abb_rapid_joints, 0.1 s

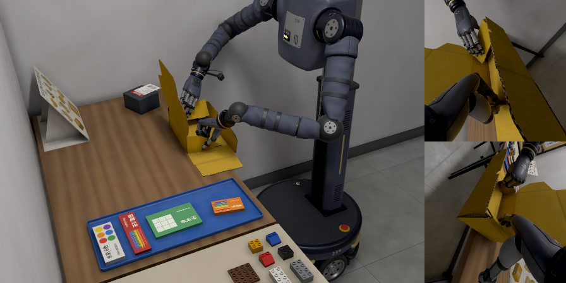R joints 26 56 -51 115 38 -41 -27, 506 -203 854, 53 -19 -82, 31 95 -1, 96, tips 16 -22 117, 21 118 118, 5 115 120, -12 117 116, -28 114 95. L joints 21 26 -38 100 47 -51 -58, 536 61 825, 51 -3 -86, -10 99 -9, 0, tips 8 -31 121, 19 -40 121, 6 -45 62, -11 -43 56, -22 -42 51. Torso joints 726. Base. Camera 1060 1442 1733, -32 -79 -52, -91 40 -5
T_ROB_R: MoveAbsJ [25.6,56.0,-50.7,115.5,37.8,-40.6,-27.4], vmax, fine, tool0;
T_ROB_R: g_MoveTo 96.0;
T_ROB_R: Set_thumb [15.6,-21.8,117.1];
T_ROB_R: Set_index [20.8,117.6,117.6];
T_ROB_R: Set_middle [4.6,115.2,119.6];
T_ROB_R: Set_ring [-12.5,117.1,116.1];
T_ROB_R: Set_little [-28.4,113.8,95.4];
T_ROB_L: MoveAbsJ [21.3,25.6,-37.8,99.7,47.3,-51.4,-57.8], vmax, fine, tool0;
T_ROB_L: g_MoveTo 0.0;
T_ROB_L: Set_thumb [7.8,-31.4,121.5];
T_ROB_L: Set_index [18.7,-39.6,121.3];
T_ROB_L: Set_middle [6.5,-45.4,62.3];
T_ROB_L: Set_ring [-10.6,-42.8,56.1];
T_ROB_L: Set_little [-22.3,-41.5,50.5];
Set_torso [725.9];
Set_base [0.0,0.0,0.0];

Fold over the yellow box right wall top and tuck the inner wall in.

T_ROB_R: MoveAbsJ [34.4,58.2,-57.3,108.5,60.5,-35.3,-47.6], vmax, fine, tool0;
T_ROB_R: Set_thumb [16.0,-22.0,117.2];
T_ROB_R: Set_index [21.8,114.9,118.5];
T_ROB_R: Set_middle [4.0,116.0,119.3];
T_ROB_R: Set_ring [-12.5,117.3,116.1];
T_ROB_R: Set_little [-28.0,113.3,95.8];
T_ROB_L: MoveAbsJ [21.4,25.3,-38.4,97.6,48.5,-50.9,-59.3], vmax, fine, tool0;
T_ROB_L: Set_thumb [18.7,-63.0,108.0];
T_ROB_L: Set_index [24.5,-12.6,101.7];
T_ROB_L: Set_middle [6.5,-45.0,62.7];
T_ROB_L: Set_ring [-10.8,-43.0,56.1];
T_ROB_L: Set_little [-21.9,-41.5,50.4];
